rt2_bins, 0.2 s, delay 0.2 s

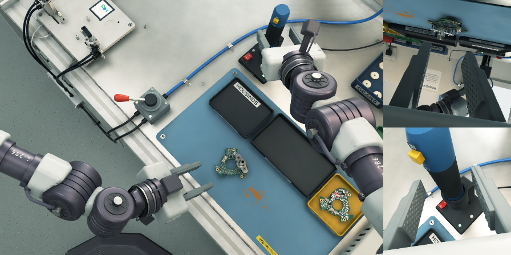R 660 -432 150, 86 14 -50, 16 -99 0, 60. L 366 -289 60, 42 -73 -53, 87 50 0, 40. Camera 209 -266 862, 31 1 -95, 3 -100 0

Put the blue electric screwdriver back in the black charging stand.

0 115 126 131 128 128 128 109 128 128 128 128 128 128 157
